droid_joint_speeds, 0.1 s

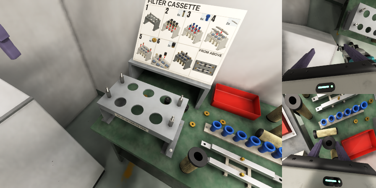R joints 100 67 -118 47 -68 88 -148, 427 -611 161, -10 15 -98, 82 57 0, 57. L joints -18 125 35 93 125 -100 23, 400 389 428, 0 0 -100, 0 -100 0, 128. Torso joints 406. Base. Head 3 49. Camera 147 4 592, 65 4 -76, 5 -100 0

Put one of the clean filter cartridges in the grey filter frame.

[0.43, 0.09, 0.05, 0.16, -0.24, 0.37, 0.14, 0.64, 0.02, -0.03, -0.01, 0.02, -0.01, -0.01, 0.00, 0.00, 0.001, 0.000, 0.000, 0.00, 0.00, 0.00]
